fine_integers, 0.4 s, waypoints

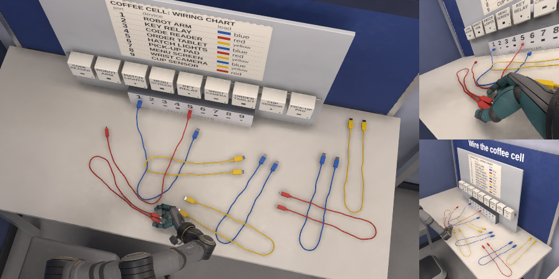R 326 -189 12, -12 86 -50, 99 14 0, 25, tips 12 13 105, 12 65 105, 5 37 61. Base. Camera -34 -450 1755, 36 8 -93, 21 -98 0
32580,-18877,1194,-14503,-16766,-8387,2493,1249,1344,10478,1250,6525,10508,497,3670,6109,0,0,0

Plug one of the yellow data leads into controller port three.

32612,-18917,4204,-14502,-16766,-8388,2485,1292,1358,10481,1244,6544,10500,471,3656,6246,-2,6,0
